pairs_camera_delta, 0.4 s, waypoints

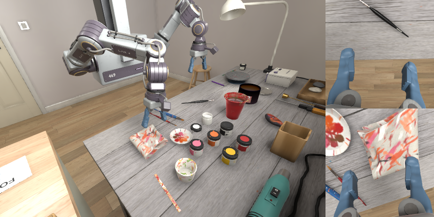R -30 45 567, -6 89 44, -78 24 -58, 72. L 174 -199 771, 6 85 52, -90 27 -34, 72. Base. Camera 419, -6 -85 -52

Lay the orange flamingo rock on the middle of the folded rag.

R: position x=-108 y=-110 z=-18 rotation rx=+3.6 ry=-3.6 rz=-6.9 | L: position x=+0 y=+0 z=+0 | base forward=+0 left=+0 turn_left=+0.0
